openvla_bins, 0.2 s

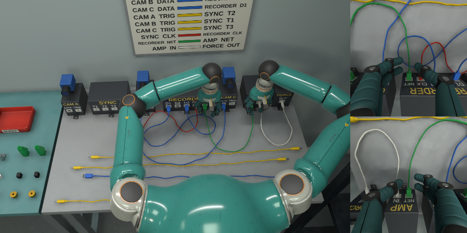R 333 -27 1278, 2 57 82, -100 8 -3, 23, tips 0 -20 146, 12 20 146, -12 20 147. L 134 -19 1278, 3 57 82, -100 1 3, 23, tips 0 21 145, 12 -19 147, -12 -19 147. Base. Camera 1913, -3 -58 -81

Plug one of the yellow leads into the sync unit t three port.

128 129 127 128 128 128 47 128 128 128 128 128 128 128 128 128 128 129 127 128 128 128 47 128 128 128 128 128 128 128 128 128 128 128 128
